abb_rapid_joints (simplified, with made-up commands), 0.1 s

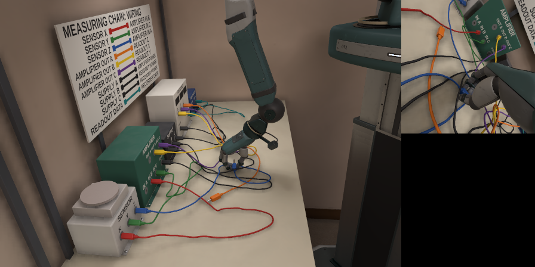R joints 43 81 119 -58 -22, 336 -253 15, -11 -21 -97, 91 -42 -1, 8, tips 16 37 123, 23 60 124, 6 60 123. Torso joints 849. Base. Camera 751 503 567, -34 -83 -44, -91 41 -9
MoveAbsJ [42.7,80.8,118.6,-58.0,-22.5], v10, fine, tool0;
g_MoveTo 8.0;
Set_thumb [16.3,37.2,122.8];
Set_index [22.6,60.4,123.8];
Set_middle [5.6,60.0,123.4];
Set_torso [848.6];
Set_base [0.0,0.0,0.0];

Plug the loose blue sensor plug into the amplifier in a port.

MoveAbsJ [42.7,80.7,118.9,-58.7,-23.5], v30, fine, tool0;
g_MoveTo 0.0;
Set_thumb [19.7,67.2,107.6];
Set_index [21.1,46.8,118.9];
Set_middle [5.2,46.3,117.0];
